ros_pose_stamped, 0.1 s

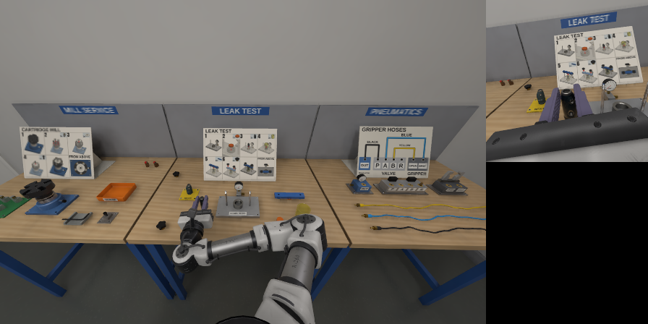R 713 166 124, 100 0 0, 0 -99 12, 25. Base. Head 0 34. Camera 259 0 619, 82 0 -57, 0 -100 0
pose: {position: {x: 0.7132, y: 0.1664, z: 0.1236}, orientation: {x: 0.706, y: 0.044, z: 0.706, w: 0.041}}
gripper: {position: 0.0248}
base: {forward: 0.0000, left: 0.0000, turn_left: 0.000}
head: {pan: 0.000, tilt: 0.602}

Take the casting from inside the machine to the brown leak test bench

pose: {position: {x: 0.7012, y: 0.1953, z: 0.0866}, orientation: {x: 0.706, y: 0.045, z: 0.705, w: 0.040}}
gripper: {position: 0.0000}
base: {forward: 0.0000, left: 0.0001, turn_left: 0.000}
